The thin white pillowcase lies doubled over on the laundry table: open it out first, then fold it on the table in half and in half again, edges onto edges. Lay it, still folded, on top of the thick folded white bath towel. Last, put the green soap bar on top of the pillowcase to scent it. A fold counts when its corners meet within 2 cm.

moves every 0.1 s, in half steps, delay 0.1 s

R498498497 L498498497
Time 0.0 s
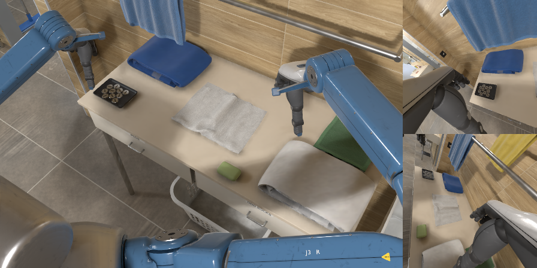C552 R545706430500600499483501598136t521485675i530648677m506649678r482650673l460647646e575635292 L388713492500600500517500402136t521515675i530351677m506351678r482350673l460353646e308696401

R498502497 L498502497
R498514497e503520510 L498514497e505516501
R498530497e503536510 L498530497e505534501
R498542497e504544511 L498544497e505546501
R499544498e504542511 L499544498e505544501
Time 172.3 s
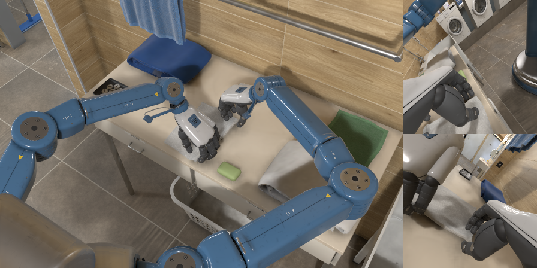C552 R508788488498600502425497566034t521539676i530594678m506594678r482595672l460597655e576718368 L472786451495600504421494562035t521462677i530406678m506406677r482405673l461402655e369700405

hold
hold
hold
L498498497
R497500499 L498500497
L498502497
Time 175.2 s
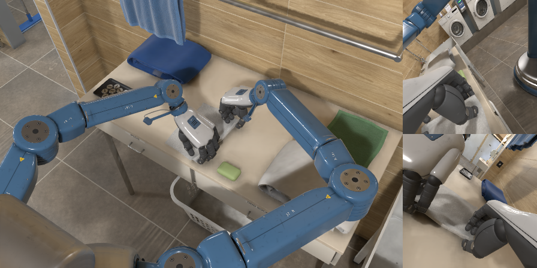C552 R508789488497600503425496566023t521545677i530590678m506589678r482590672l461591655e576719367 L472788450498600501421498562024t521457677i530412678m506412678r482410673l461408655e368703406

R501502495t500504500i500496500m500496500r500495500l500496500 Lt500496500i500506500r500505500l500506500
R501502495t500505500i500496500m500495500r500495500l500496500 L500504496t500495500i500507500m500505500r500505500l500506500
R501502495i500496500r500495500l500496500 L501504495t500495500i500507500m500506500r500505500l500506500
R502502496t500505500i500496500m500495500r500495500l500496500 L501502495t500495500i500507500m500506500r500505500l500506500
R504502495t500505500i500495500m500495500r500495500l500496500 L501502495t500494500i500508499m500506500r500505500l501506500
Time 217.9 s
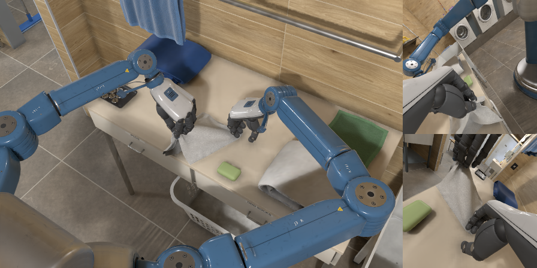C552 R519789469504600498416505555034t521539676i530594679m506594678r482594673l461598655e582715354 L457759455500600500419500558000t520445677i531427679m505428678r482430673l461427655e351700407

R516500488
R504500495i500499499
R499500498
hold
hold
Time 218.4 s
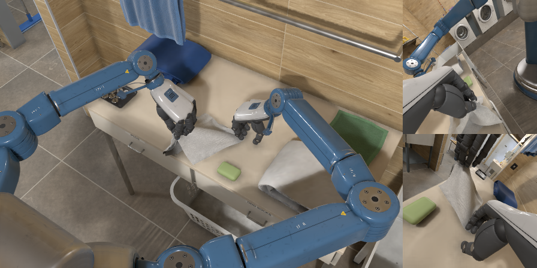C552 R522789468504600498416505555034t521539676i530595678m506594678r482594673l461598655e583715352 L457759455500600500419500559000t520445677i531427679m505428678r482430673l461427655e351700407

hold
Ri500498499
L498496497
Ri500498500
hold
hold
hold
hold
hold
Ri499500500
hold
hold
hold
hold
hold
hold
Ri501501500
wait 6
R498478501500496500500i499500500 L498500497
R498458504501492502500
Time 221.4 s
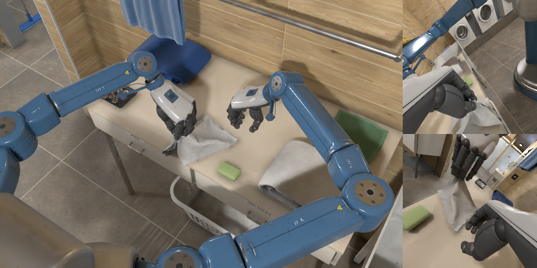C552 R514775475499600500409500542034t521539676i529594678m506594678r482594673l461598655e578715364 L457761455500600500419500559000t520445677i531427679m505428678r482430673l461427655e351701408

R425482554502484503500 L496504498
R425484550503484505500 L497504495
R423488546504484507500 L498502497
R419494539503486505500 L498502497
R415502530502488503500e448508566 L498502497
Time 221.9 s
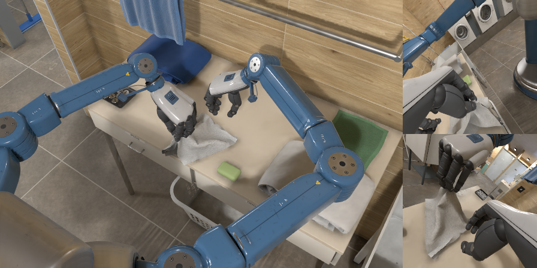C552 R494772490494600500404494528034t521539676i529594678m506594678r482594673l461598655e565716384 L457762455500600500419500559000t520445677i531427679m505428678r482430673l461427655e350701408

R412510520504492502500e454510555 L498504497
R409514512504494502500e457510549 L498502497
R409520508501492502500 L498500497
R416524508503492501500 L498500497
R440542505 L499500498
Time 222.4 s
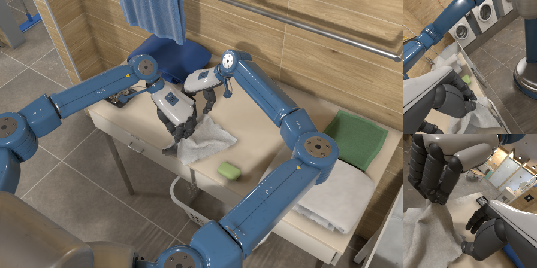C552 R469777495493600500402493519034t521539676i529595678m506594678r482594673l461598655e554719397 L457764455500600500419500559000t520445677i531427679m505428678r482430673l461427655e350702408

R468554501501498502500 L499502498
R489548497
R499534498e493512504 L498500497
R501514497e495506503
hold
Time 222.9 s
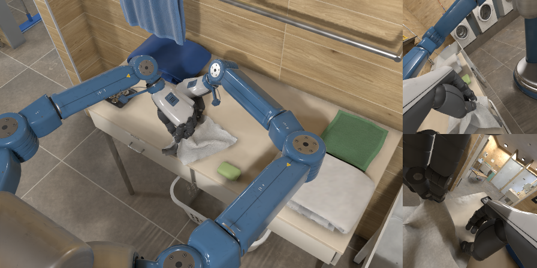C552 R463789496492600500402492517034t522539676i529594678m506594678r482594673l461598655e552723398 L457765455500600500419500559000t520445677i531427679m505428678r482430673l461427655e350703408

hold
R499500498
hold
hold
L501496497
Rt500499501
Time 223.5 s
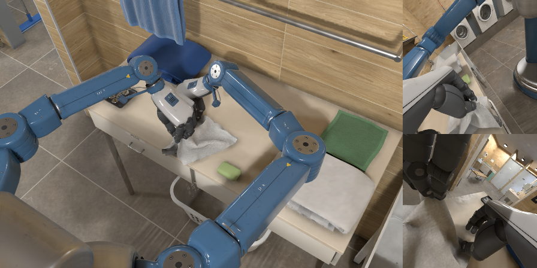C552 R463789496492600501402492517034t522539676i529595678m506594678r482594673l461598655e552723398 L457765455500600500419500559000t520445677i531427679m505428678r482430673l461427655e351703408

hold
Rt499499501 L499498498
R498500497
hold
hold
R499494498
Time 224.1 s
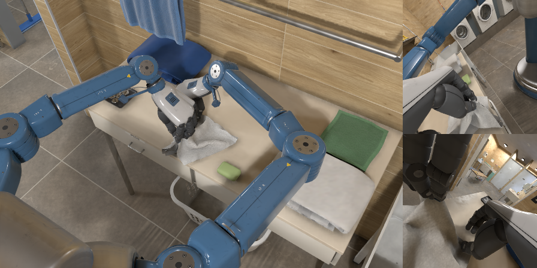C552 R463789496492600501402492517034t521539677i529595678m506594678r482594673l461598655e552723398 L457765455500600500419500559000t520445677i531427679m505428678r482430673l461427655e351703408

R497488499
R493490504t500499500
R490496506t500500499
R490504503
R496508500
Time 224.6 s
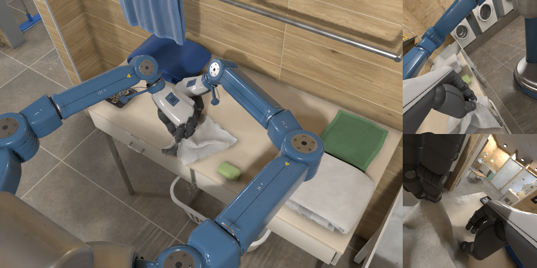C552 R462788497492600500402492517034t521539677i529595678m506594678r482594673l461598655e550723400 L457765455500600500419500559000t520445677i531427679m505428678r482430673l461427655e351703408

R499504498
hold
hold
R497500499
R488500507501502502500t500499501
R478498518501504502500
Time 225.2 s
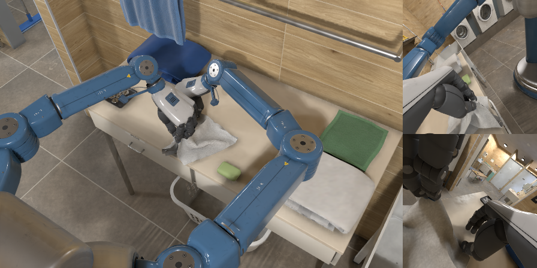C552 R461789498492600501402491518034t521539676i529594678m506594678r482594673l461598655e549724400 L457764455500600500419500559000t520445677i531427679m505428678r482430673l461427655e351703408

R471498526501506502500
R469498530501506502500
R468498528503506501500
R468496528504506502500
R468494528504506502500
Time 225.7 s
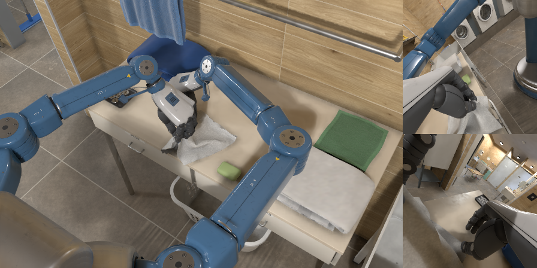C552 R453788507491600502403490523035t521538677i529595678m506594678r482594673l461598655e542724406 L457765455500600500419500559000t520445677i531427679m505428678r482430673l461427655e351703408

R468496528502506503500t500501500
R466494529502506503500
R468494528504506502500
R471496526503506501500
R477496521503504501500
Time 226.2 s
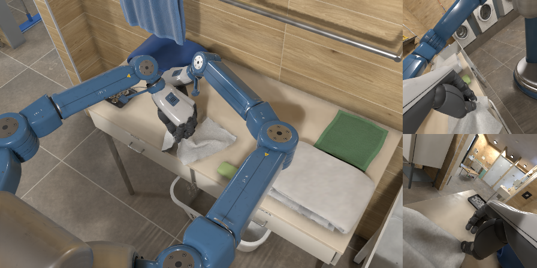C552 R445788515488599503405488529034t521539677i529595678m506594678r482594673l461598655e534726412 L457765455500600500419500559000t520445677i531427679m505428678r482430673l461427655e351703408

R487496510503502501500
R496498500t500500499
R498498497
hold
hold
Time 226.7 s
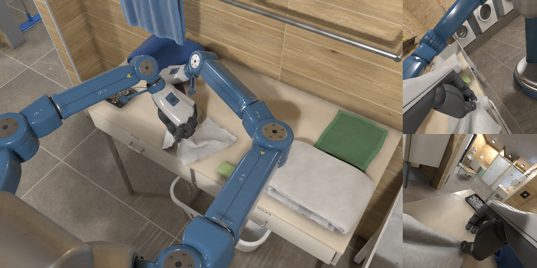C552 R444788517488599504405488529034t522539676i529595678m506594678r482594673l461598655e532726412 L457765455500600500419500559000t520445677i531427679m505428678r482430673l461427655e351703408

Rt499499500
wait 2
R501476497500502500500
R503454498499504498500t500500501
R516436492500506496500
R533436481499508494500
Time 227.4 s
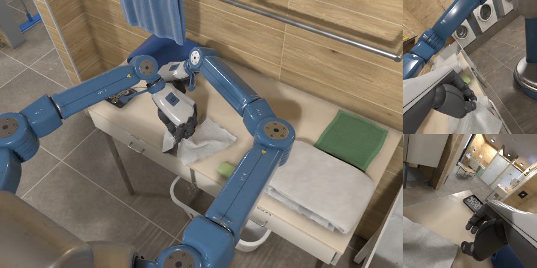C552 R445781517490599504406489532035t521538677i529595678m506594678r482594673l461598655e534722412 L457765455500600500419500559000t520445677i531427679m505428678r482430673l461427655e351703408

R557452471499510494500e541470475
R576476459497508495500
R586488456497508495500
R584492454497508495500
R583490455497508495500
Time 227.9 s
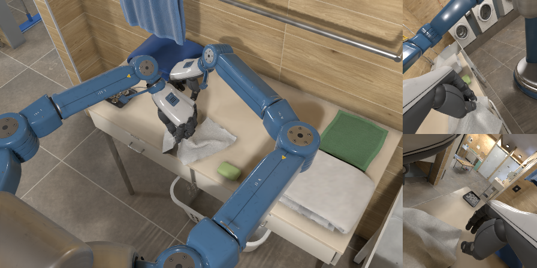C552 R466773507495600503409494540035t521538677i529595678m506594678r482594673l461598655e551717400 L457765455500600500419500559000t520445677i531427679m505428678r482430673l461427655e351703408

R583490455495508496500e548490455
R578488456495508496500
R571490460497506495500
R556492469497504495500
R541494478496504498500
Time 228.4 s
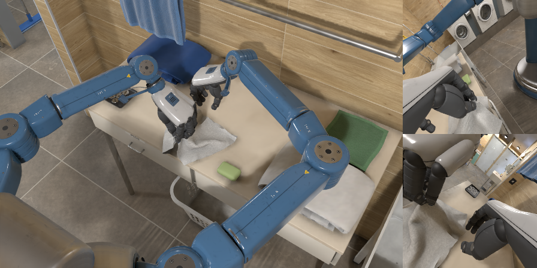C552 R486772496499600502411499546035t521538677i529594678m506594678r482594673l461598655e564715386 L457764455500600500419500559000t520445677i531427679m505428678r482430673l461427655e351703408

R521494488 L496498498
hold
hold
hold
R487500498t500499500i500501500m500501500r500502500l500501500 L493508500
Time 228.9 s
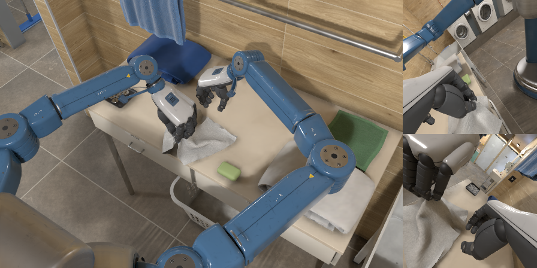C552 R489771495500600501412499547035t521538677i529594678m506594678r482594673l461598655e565714384 L457764455500600500419500559000t520445677i531427679m505428678r482430673l461427655e351703408

R478504499t500496500i500504500m500505500r500505500l500505500 L487520501
R472506500499498498500t500492500i500508500m500508500r500508500l500508500 L482524501
R473506502t500490499i500510500m500510500r500510500l500510500 L482522501
R474506499501498497500t500489499i500511500m500510500r500511500l500511500 L482522501
R474506499t500489500i500511500m500511500r500511500l500511500 L485520502
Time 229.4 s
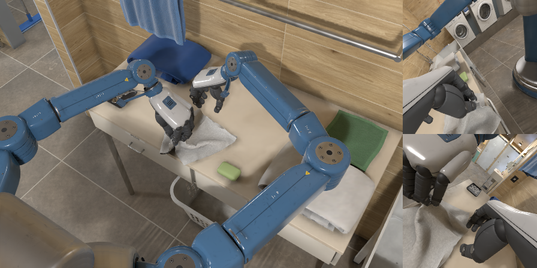C552 R483774496501600500411501546056t521528676i529606678m505606678r482606673l461609655e563715388 L453771457500600500419500558000t520445677i531427679m505428678r482430673l461427655e348707408

R471504499500498500500t500489500i500511500m500511500r500511500l501510500 L490510499
R472506500t500489500i500511500m500511500r500511500l501507500e482500520 L496502498
R474508499499498498500t500490500i500509500m500509500r500509500l501506501
R474508499
R476512498l500502500
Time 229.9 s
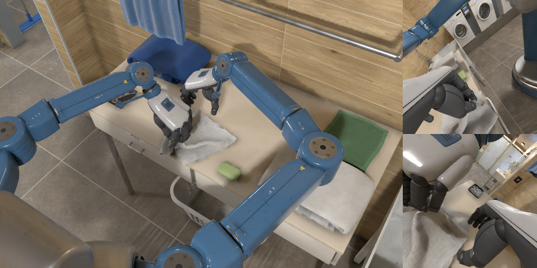C552 R476776496502600499411502545088t521512677i529621678m505621678r482622673l461623656e559715391 L452773457500600500419500559000t520445677i531427679m505428678r482430673l461427655e347707408

R478514499l499503499
R482518497500498500500
R488520496l500502500
R492524495
R497524495
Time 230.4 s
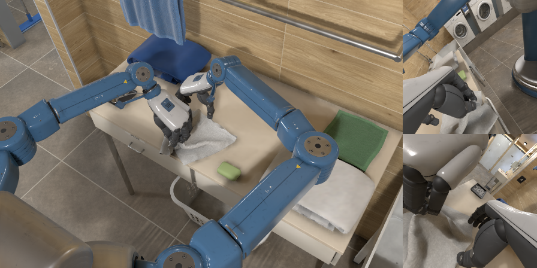C552 R472782496502600499410502544089t521511677i529622678m505622678r482622673l461626655e558717393 L452773457500600500419500559000t520445677i531427679m505428678r482430673l461427655e347707408

R497524495
R498522497
R497520495
R498514497
R498506497
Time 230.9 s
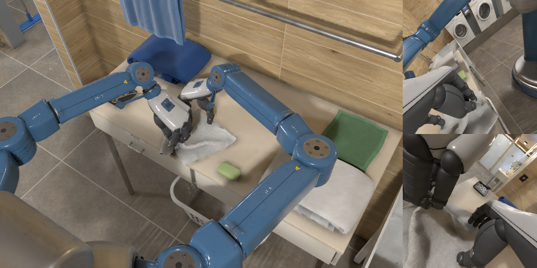C552 R472789495502600499410502544089t521511677i529622678m505622678r482622673l461625655e558720393 L452773457500600500419500559000t520445677i531427679m505428678r482430673l461427655e347707408

hold
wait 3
R499498498
R499500498
R499502498
hold
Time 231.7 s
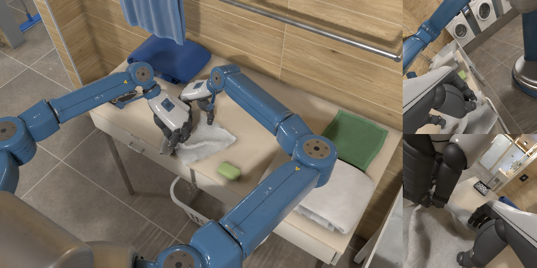C552 R472789496502600499410502544089t521511677i529621678m505621678r482622673l461625655e558720393 L452773457500600500419500559000t520445677i531427679m505428678r482430673l461427655e347707408

hold
hold
R500502496500500500500
R500504496502500503500
hold
Rt501501500
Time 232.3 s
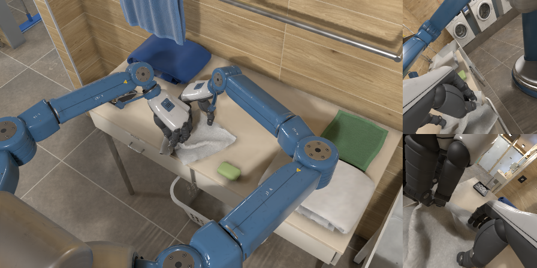C552 R472789495500600500410500544089t521511677i529622678m505622678r482622673l461625655e558721392 L452773457500600500419500559000t520445677i531427679m505428678r482430673l461427655e347707408

hold
hold
R499504498t501497500i500504500m501505500r500504500l500502500
R502502499t501492500i500507500m501510500r500507500l500507498
R503502501t501487500i500510500m500514500r500510500l500508497
R504502502t500483500i500510500m500516500r500511500l500509496
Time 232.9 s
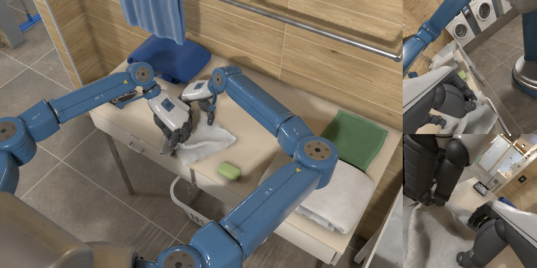C552 R472790496500600500410500544100t522506677i530627678m506628678r482627673l461630654e558721392 L452773457500600500419500559000t520445677i531427679m505428678r482430673l461427655e347707408

R504502502t500483499i500510500m500517500r500510500l499508496
R504502502t500488498m500513499
R503502501t500492498
R504502502t500501500i500497500m499501500r501498500l499504499
R504502502t500509502i500495501m499497501r501495500l499501500
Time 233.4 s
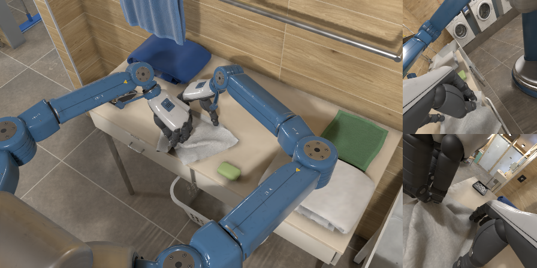C552 R474790497500600500410500544130t522490676i530639678m506643677r482639673l461634652e558721392 L452773457500600500419500559000t520445677i531427679m505428678r482430673l461427655e347707408

R504502502t500514503i500493501m499495501
R502502503t499511502r500497500
R502504503
R501504502t499504500
Rt499501500i500501500r500499500l500499500
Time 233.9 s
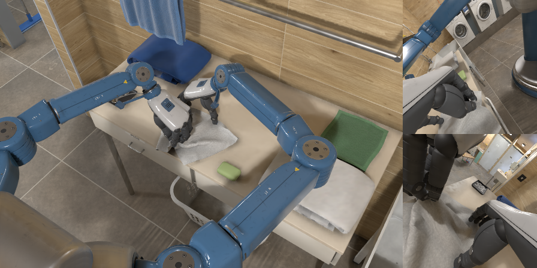C552 R475790499500600500410500544114t522499678i530632679m506638678r483634673l460635652e557721393 L452773457500600500419500559000t520445677i531427679m505428678r482430673l461427655e347707408

R502504499t499499500
Rt499498500r500498500
Rt499498499i500501499
Rt499497499
R501504497i500502499
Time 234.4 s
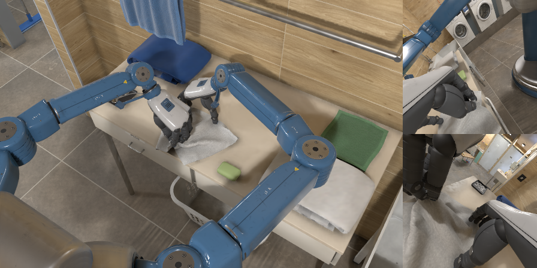C552 R475790499500600500410500544116t522498677i530633678m506638678r483632673l460634652e557721393 L452773457500600500419500558000t520445677i531427679m505428678r482430673l461427655e347707408

R499494498500500500500t499499500i500501500r500499500l500499501
R501490497
R501482497
R500468496t500499500
R498464497t500498500i500505500m500501500r500508500l500506497
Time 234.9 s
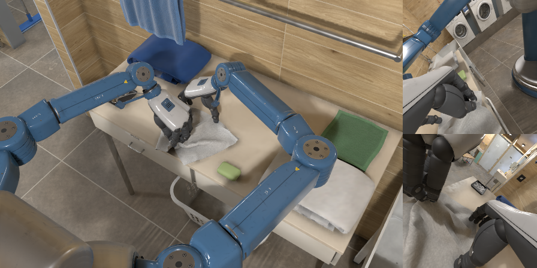C552 R475786499500600500410500544118t521497677i530634678m505638678r483631673l460633653e558720393 L453773457500600500419500559000t520445677i531427679m505428678r482430673l461427655e347707408

R498480497
hold
hold
hold
R501494497500502500500t500499500m500499500r500499500l500497501
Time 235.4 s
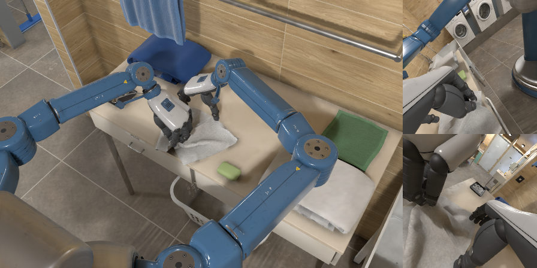C552 R475784499500600500410500544123t521495677i530639678m505639678r483639673l461635652e557720393 L452773457500600500419500558000t520445677i531427679m505428678r482430673l461427655e347707408

R502492496500504500500t500503500i500496500m500496500r500495500l500494503
R504492495t500506500i500492500m500493500r500492500l499492503
R504492495502502499500t500509500i500490500m500490500r500490500l499492501
R504492495t500509500i500490500m500489500r500490500l500490501
R504492495500504500500t500509500i500490500m500489500r500489500l500490500
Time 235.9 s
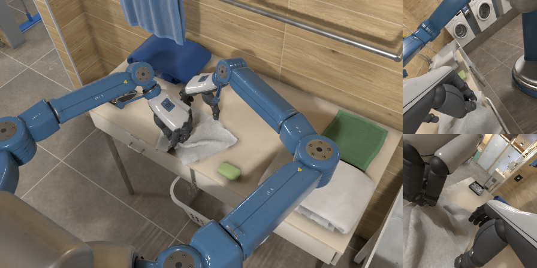C552 R477783498500600500411500546103t521504677i530628678m505628678r483627673l461621655e559719391 L452773457500600500419500559000t520445677i531427679m505428678r482430673l461427655e347707408

R504492495t500508500i500490500m500489500r500489500l500491500
R505492497500502500500t500508500i500489500m500489500r500489500l500490500
R505492497500502500500t500508500i500489500m500489500r500490500l500490500
R507494496500504500500t500508500i500489500m500489500r500489500l500490500
R506494494t500508500i500489500m500489500r500489500l500490500
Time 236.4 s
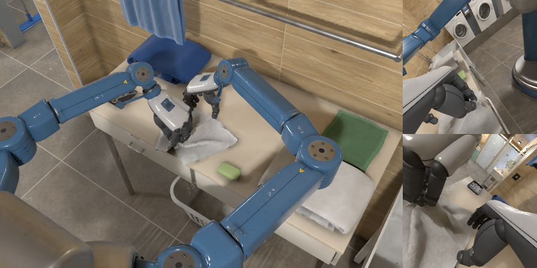C552 R478782498500600500413500549073t521516677i530611678m506610678r483610673l461605655e560719390 L452773457500600500419500559000t520445677i531427679m505428678r482430673l461427655e347707408

R504492495500502500500t500509500i500489500m500489500r500489500l500496500
R502492496500502500500t500510500i500489500m500490500r500489500l500496500
R502492496500502500500t500511499i500494499r500495500
R504494495500502500500t500511499i500494499m500494499r500495500
R504492495499504498500t500507500i500499500m500499500
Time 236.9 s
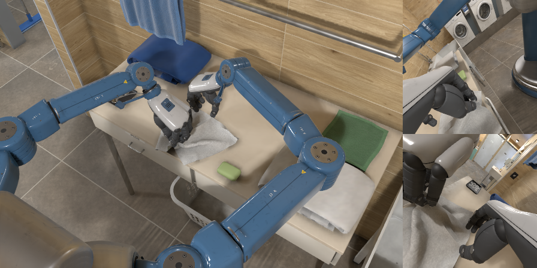C552 R480781498500600500414500551043t521531677i530596678m506596678r483597673l461598655e561718389 L452773457500600500419500559000t520445677i531427679m505428678r482430673l461427655e347707408

R504492495t500506499i500496500m500497499
R504492495500502500500t499500500i500500501m500499500
R506494494500502500500t500502500i500499500
R507494496500504500500t500504500i500499500
R505492497t501513497i500493498m500497499
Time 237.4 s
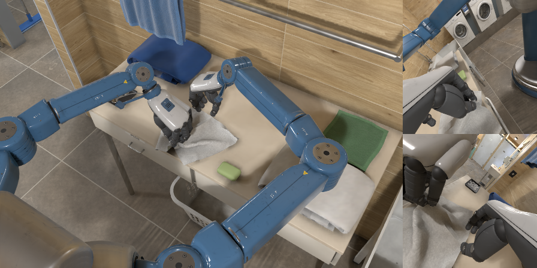C552 R482780497500600499415501553036t521537677i530594678m506594678r483595673l461598655e562718388 L452773457500600500419500559000t520445677i531427679m505428678r482430673l461427655e347707408

R504492495502502499500t500502500i501500500m500500501
R504494495502502499500i500502500m500501500
R502494496500502500500i500504501
R501494497
hold
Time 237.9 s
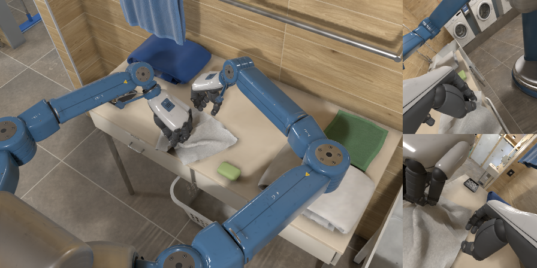C552 R483779497500600500416501555034t521539676i530594678m506594678r483595673l461598655e563717387 L452773457500600500419500559000t520445677i531427679m505428678r482430673l461427655e347707408

hold
hold
R496512498499506498500
R493526497499510498500e496500505
R491532496500510500500e493504509
R495528499502508499500
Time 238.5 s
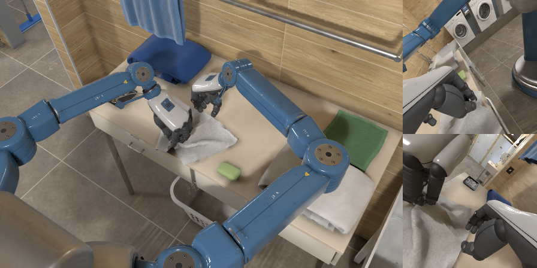C552 R483783497501600499419502559034t521539676i530594678m506595678r483595673l461598655e563717387 L452773457500600500419500559000t520445677i531427679m505428678r482430673l461427655e347707408

R496528498
R498524497
R498514497
R499502498
hold
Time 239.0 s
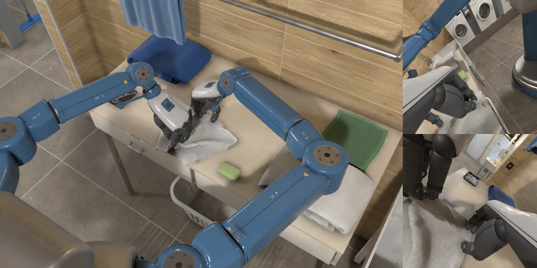C552 R482789497501600499421502561034t521539676i530594678m506595678r483595673l461598655e563719386 L452773457500600500419500559000t520445677i531427679m505428678r482430673l461427655e347707408

hold
hold
hold
R498500497
R498502497
R499504498
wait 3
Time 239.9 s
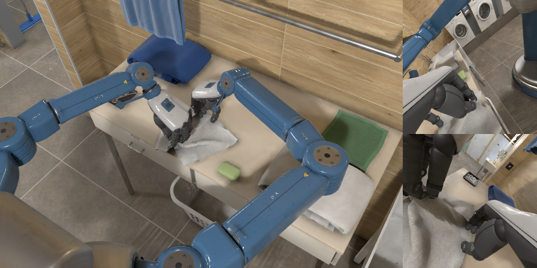C552 R482789497501600499421501561034t521539676i530594678m506594678r483595673l461598655e563719386 L452773457500600500419500559000t520445677i531427679m505428678r482430673l461427655e347707408

hold
R500504496
R500506496500500500500
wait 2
Rt500503500i500497500m500497500r500496500l500496500
Rt500505500i500496500m500496500r500495500l500494500
Ri500496500m500496500r500495500l500494500
